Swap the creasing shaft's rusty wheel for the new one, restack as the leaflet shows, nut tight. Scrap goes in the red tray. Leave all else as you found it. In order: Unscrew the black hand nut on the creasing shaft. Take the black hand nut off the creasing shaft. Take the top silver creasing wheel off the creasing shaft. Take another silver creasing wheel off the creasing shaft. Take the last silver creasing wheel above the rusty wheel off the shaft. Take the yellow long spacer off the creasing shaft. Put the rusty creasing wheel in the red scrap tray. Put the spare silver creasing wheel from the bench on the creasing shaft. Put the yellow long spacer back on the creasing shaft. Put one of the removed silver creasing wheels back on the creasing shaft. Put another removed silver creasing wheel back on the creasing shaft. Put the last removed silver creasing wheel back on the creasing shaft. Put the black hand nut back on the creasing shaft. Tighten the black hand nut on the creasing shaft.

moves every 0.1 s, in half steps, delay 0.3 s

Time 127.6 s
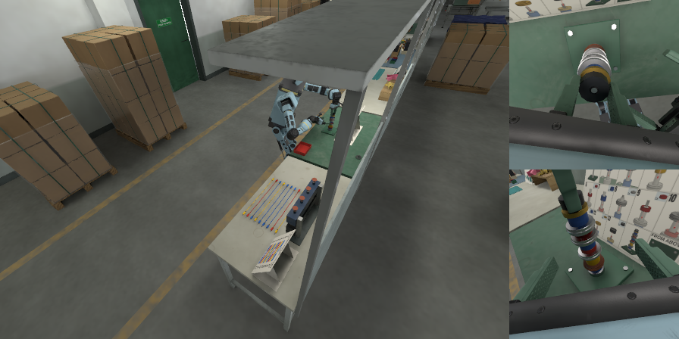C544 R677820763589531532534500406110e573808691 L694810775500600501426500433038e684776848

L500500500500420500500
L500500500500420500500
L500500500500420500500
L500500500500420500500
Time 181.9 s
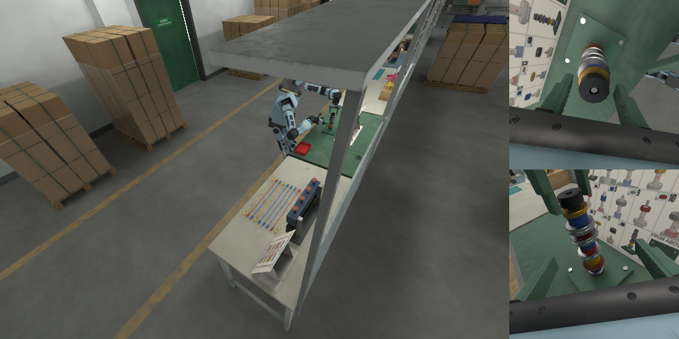C544 R677820763589531532534500406110e573808691 L695810775499600502411498546058e684774848

hold
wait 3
L500500500500500500497
hold
L500500500500500500497
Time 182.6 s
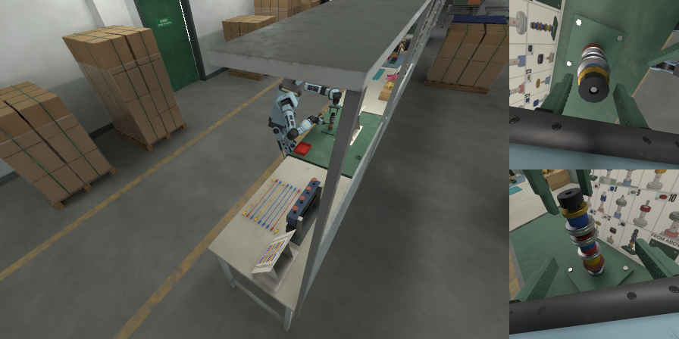C544 R677820763589531532534500406110e573808691 L695810775499600502413498550058e684774848

hold
L500500500500500500497
hold
L500500500500500500497
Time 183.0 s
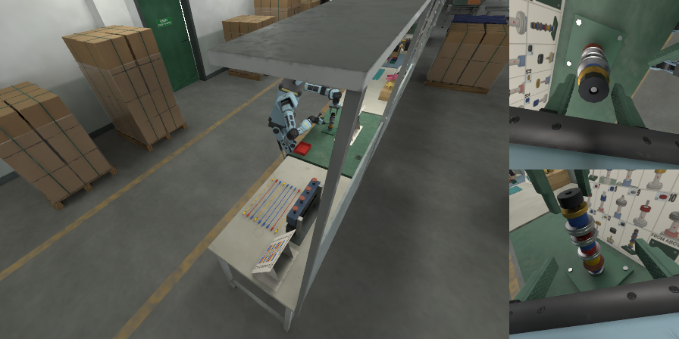C544 R677820763589531532534500406110e573808691 L695810775499600502413498550052e684774848

hold
L500500500500500500497
hold
L500500500500500500497
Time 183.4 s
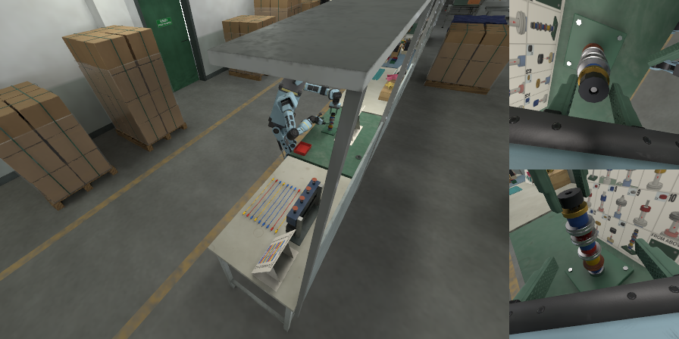C544 R677820763589531532534500406110e573808691 L695810775499600502413498550046e684774848

hold
L500500500500500500497
hold
L500500500500500500497
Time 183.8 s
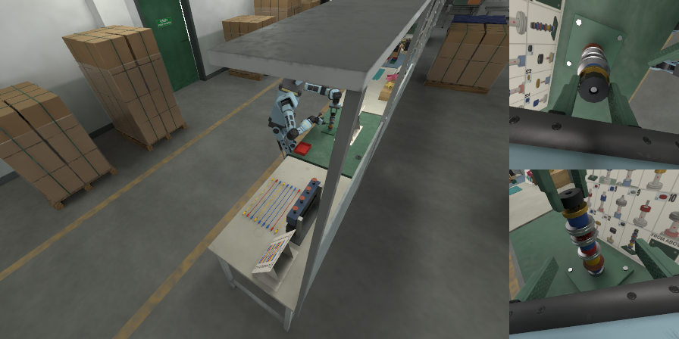C544 R677820763589531532534500406110e573808691 L695810775499600502413498550040e684774848

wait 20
L500500500500488500500
L500500500500456500500
L500500500500430500500
L500500500500420500500
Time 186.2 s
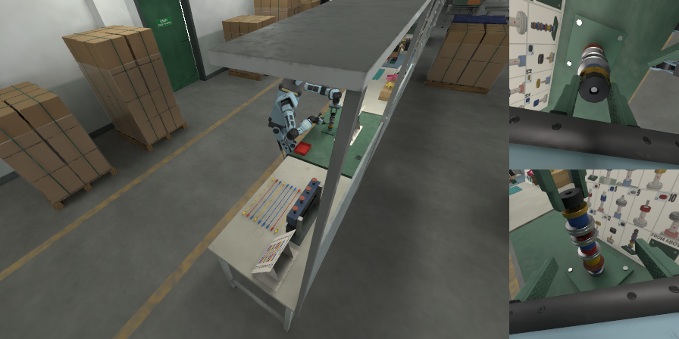C544 R677820763589531532534500406110e573808691 L695810775499600502413498549039e684774848

L500500500503420499500
L500500500503420499500
L498500499500420500500
L498500499500420500500
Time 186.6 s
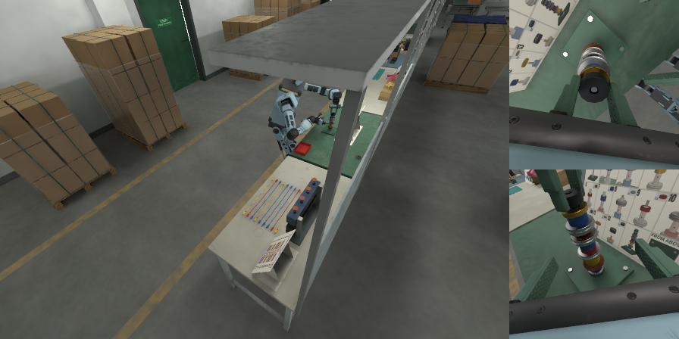C544 R677820763589531532534500406110e573808691 L695810775499600502400499501039e684777847

L500500500500420500500
L500500500500420500500
L500500500501420498497
L500500500501420498500
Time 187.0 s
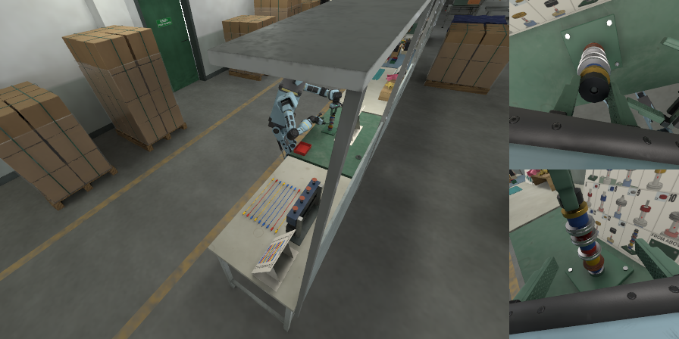C544 R677820763589531532534500406110e573808691 L695810775498600502417499445039e683779846

L500500500500418500500
L500500500500418500500
L500500500503420499500
L500500500503420499500
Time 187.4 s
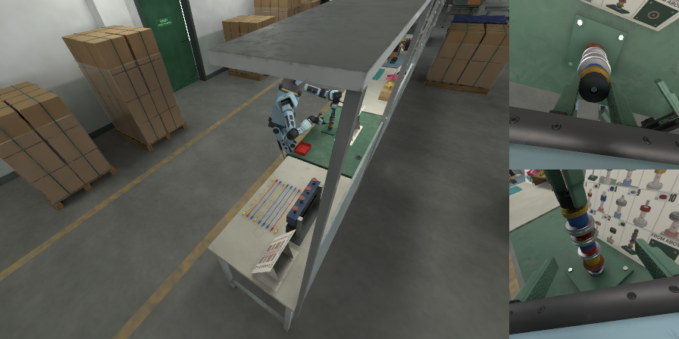C544 R677820763589531532534500406110e573808691 L694809775498600501462500407038e682783845

L500500500501420498500
L500500500501420498500
L500500500502420501500
L500500500502420501500
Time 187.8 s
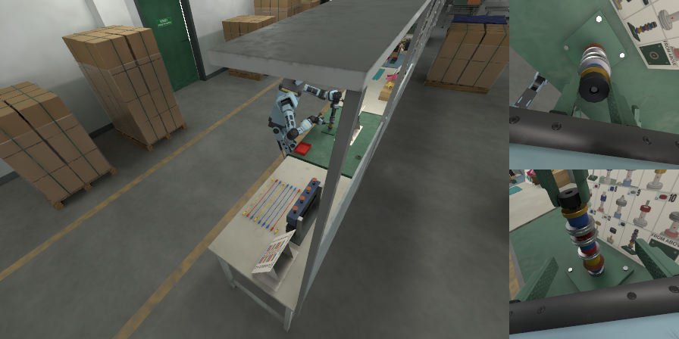C544 R677820763589531532534500406110e573808691 L694809775498600500521500402038e680785844

L500500500503420499500
L500500500503432499500
L500500500501462498500
L500500500500488500500
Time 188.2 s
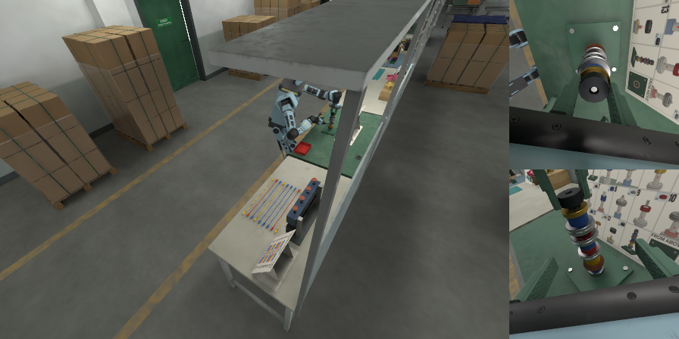C544 R677820763589531532534500406110e573808691 L694809775499600499572501431039e680785844

hold
hold
hold
hold
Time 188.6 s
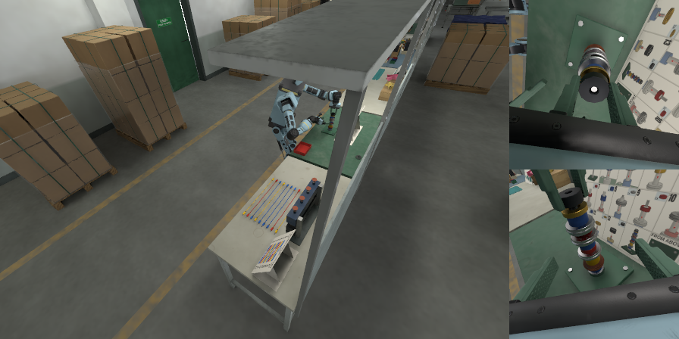C544 R677820763589531532534500406110e573808691 L694809775499600500587500450038e680785844

L500498500e505492504
Le506488506
L500496500
hold
L500500500
hold
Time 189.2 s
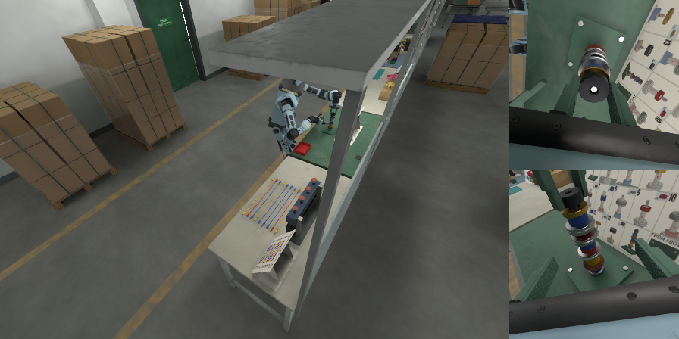C544 R677820763589531532534500406110e573808691 L694809775499600500587500450038e681784845

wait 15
L500500500500500500520
hold
hold
hold
hold
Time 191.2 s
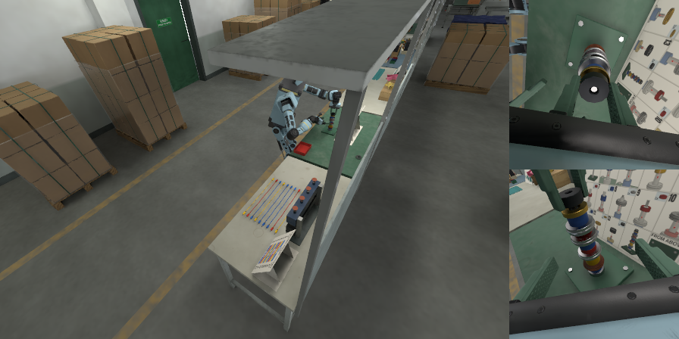C544 R677820763589531532534500406110e573808691 L694809775500600500587500450048e681784845

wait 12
L500500500500514500500
L500500500500538500500
L500500500500556500500
L500500500499562502500
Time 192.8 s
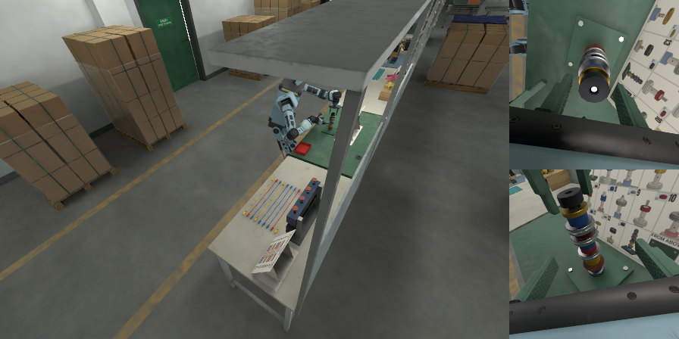C544 R677820763589531532534500406110e573808691 L694809775499600500586500449058e681784845

L500500500499562502500
L500500500500562500500
L500500500500562500500
L500500500499562502500
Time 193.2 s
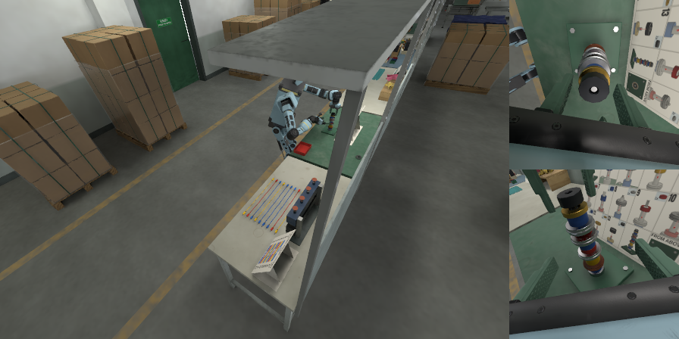C544 R677820763589531532534500406110e573808691 L694809775498600500554501416058e682782846

L500500500499562502500
L502500501500562500500
L502500501500562500500
L500500500499562502500
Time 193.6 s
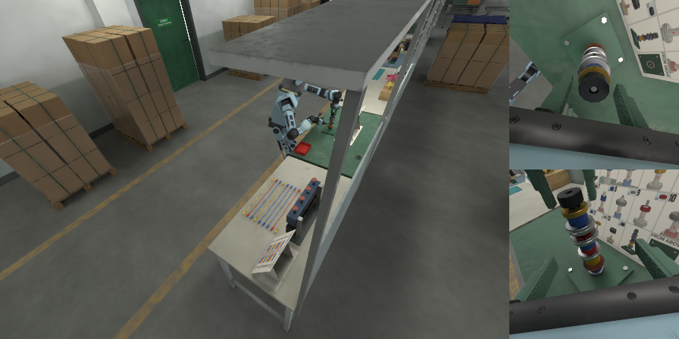C544 R677820763589531532534500406110e573808691 L694809775498600500511500401058e683780846

L499500502499562502500
L499500502498562499500
L500500500498562499500
L498500499499562502500
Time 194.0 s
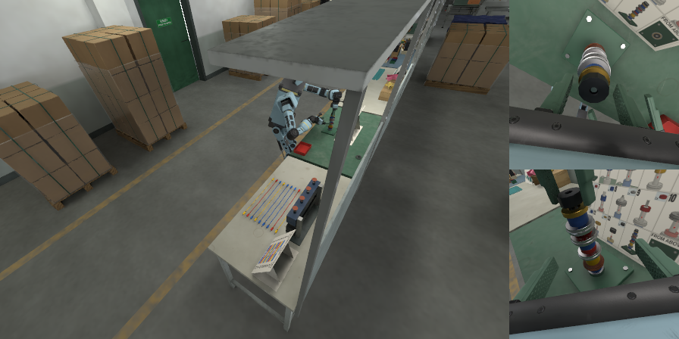C544 R677820763589531532534500406110e573808691 L695809775498600501465500406058e683779847

L498500499499562502500
L500500500500562500500
L500498500500562500500
L500498500500562500500
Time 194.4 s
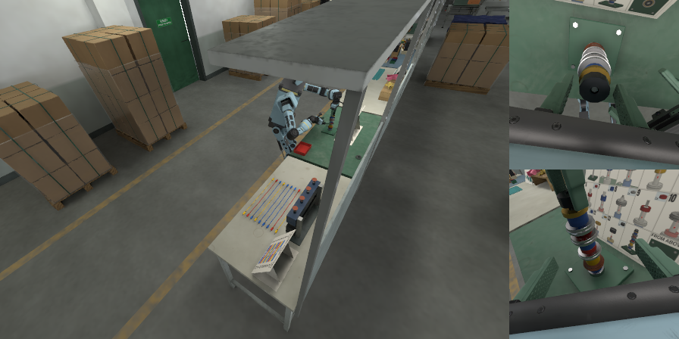C544 R677820763589531532534500406110e573808691 L694810775498600501427499432058e684777847

L500500500500562500500
L500502500500562500500
L500500500499562502500
L500498500499562502500
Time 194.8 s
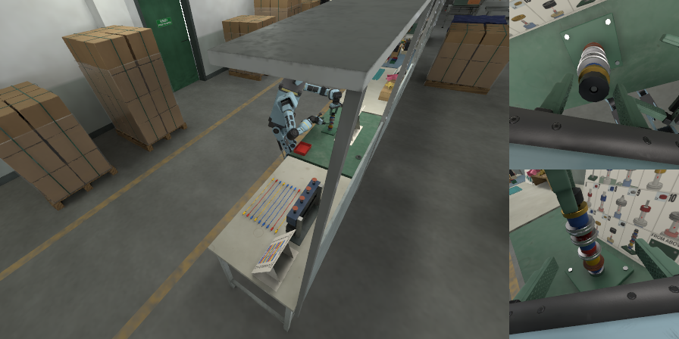C544 R677820763589531532534500406110e573808691 L694809775498600502404499472058e684776847

L500500500500562500500
L500500500500562500500
L500500500499562502500
L501500498499548502500
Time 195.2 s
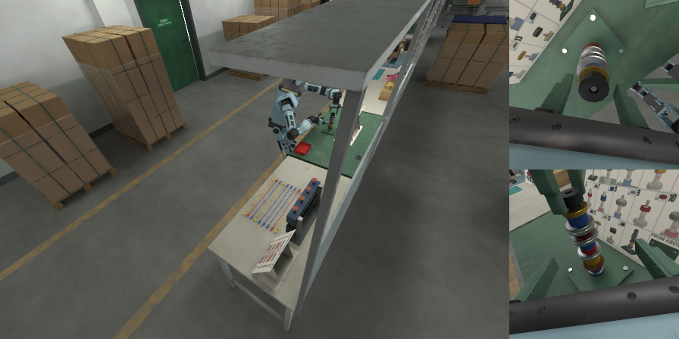C544 R677820763589531532534500406110e573808691 L694809775499600502402498518058e684775847

L501500498500524500500
hold
hold
hold
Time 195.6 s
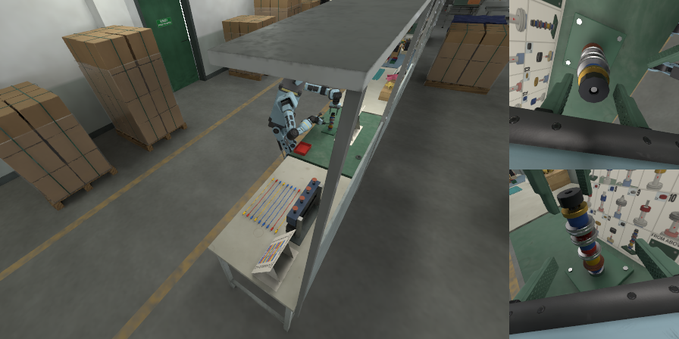C544 R677820763589531532534500406110e573808691 L695809775499600503413497550058e684774847

hold
L499500502
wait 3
L500500500500500500497
hold
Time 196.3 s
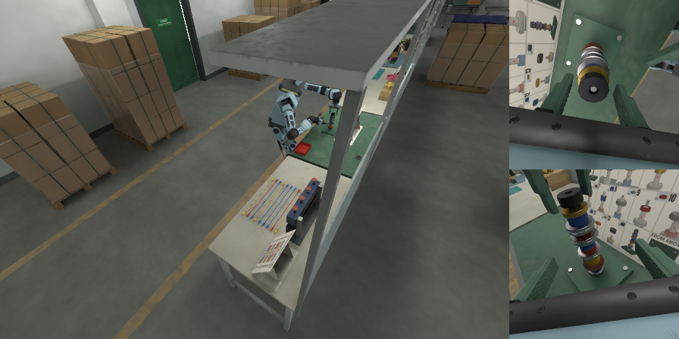C544 R677820763589531532534500406110e573808691 L694809775499600503413498549058e684774848

L500500500500500500497
hold
L500500500500500500497
hold
L500500500500500500497
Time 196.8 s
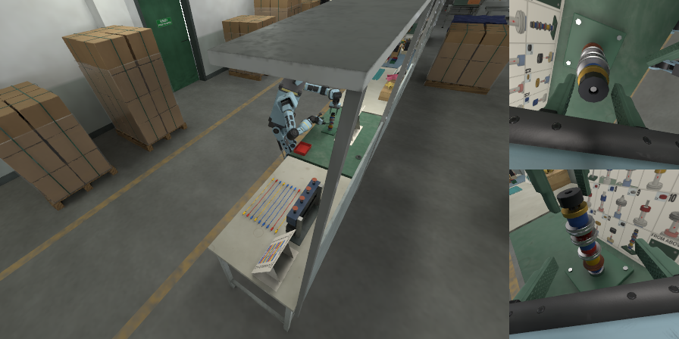C544 R677820763589531532534500406110e573808691 L694809775499600503413498549052e684774848

hold
L500500500500500500497
hold
L500500500500500500497
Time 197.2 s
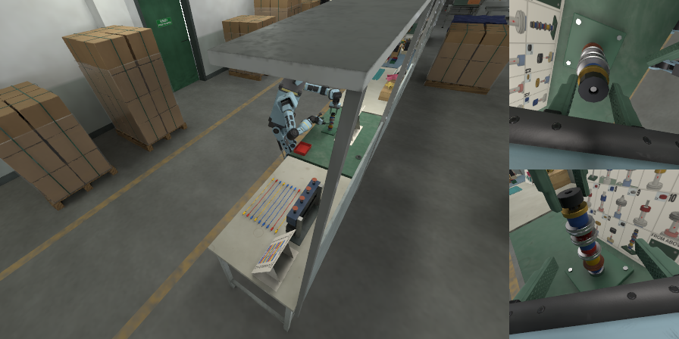C544 R677820763589531532534500406110e573808691 L694809775499600503413498549046e684774848

hold
L500500500500500500497
hold
L498500499500500500497
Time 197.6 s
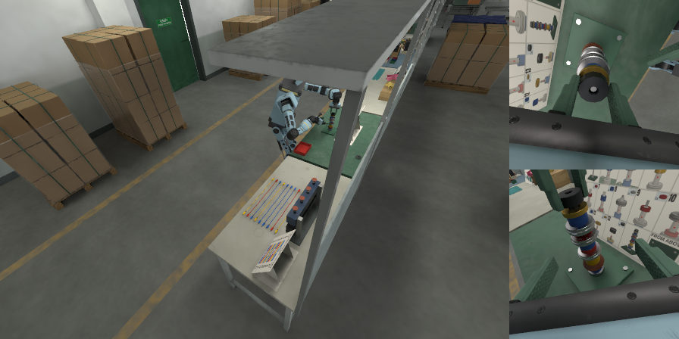C544 R677820763589531532534500406110e573808691 L695809775499600503413498549040e684774848

hold
hold
hold
L500500500
hold
hold
hold
L500500500500500500497
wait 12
L500500500500482500500
L500500500500452500500
L500500500500428500500
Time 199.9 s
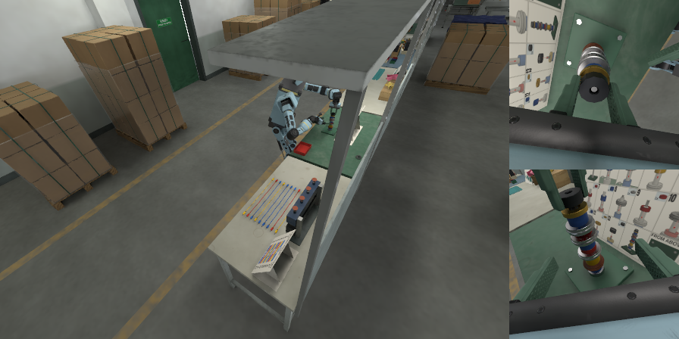C544 R677820763589531532534500406110e573808691 L695809775499600503413498549039e684774848

L500500500500420500500
L500500500501420498500
L500500500501420498500
L500500500500420500500
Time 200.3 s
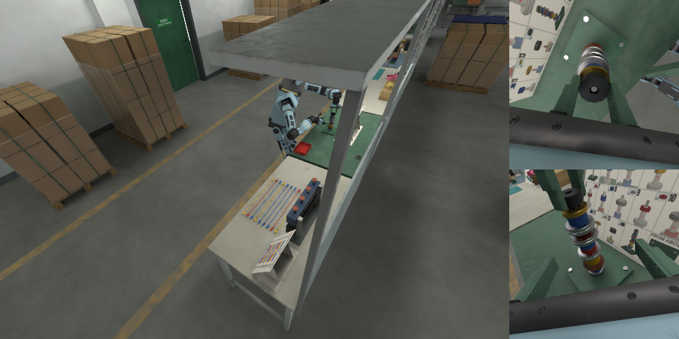C544 R677820763589531532534500406110e573808691 L695809775498600502401498513039e684776847

L500500500500418500500
L500500500500418500500
L500500500500420500500
L500500500502420501497
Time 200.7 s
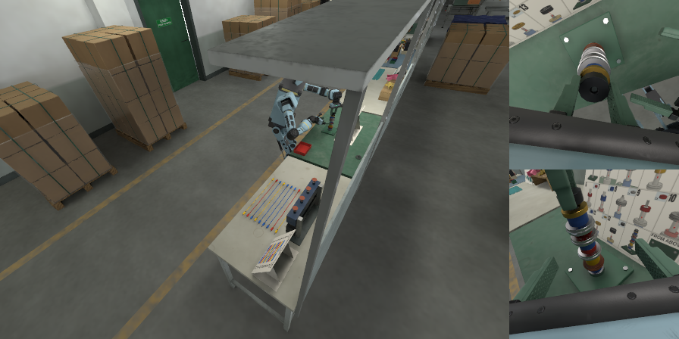C544 R677820763589531532534500406110e573808691 L695809775498600501411499455039e683778847

L500500500502420501500
L500500500501420498500
L500500500501420498500
L498502499501420498500
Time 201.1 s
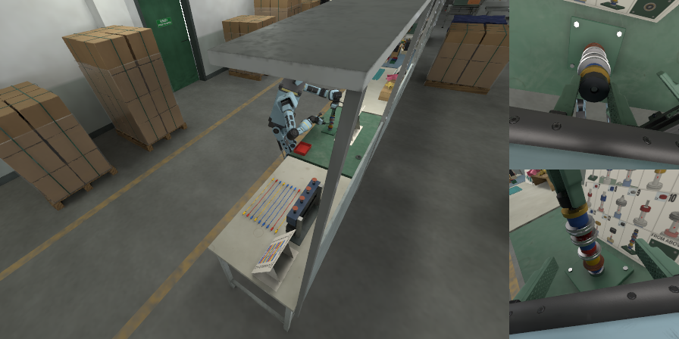C544 R677820763589531532534500406110e573808691 L694809775498600501452500413039e682781845

L500502500500420500500
L500502500500420500500
L500500500503420499500
L500500500503420499500
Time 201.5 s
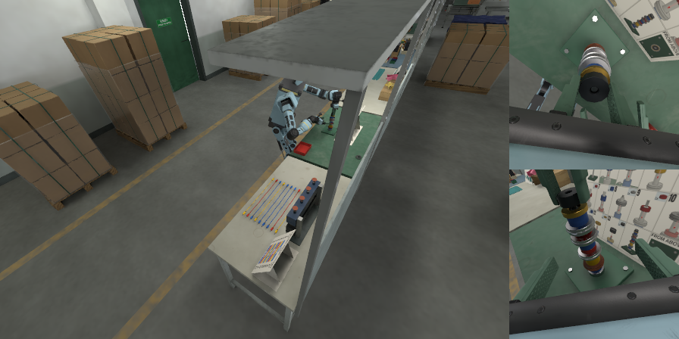C544 R677820763589531532534500406110e573808691 L694809775499600500509500400038e681785844

L500500500500420500500
L500500500500418500500
L500500500501436498500
L500500500501470498500
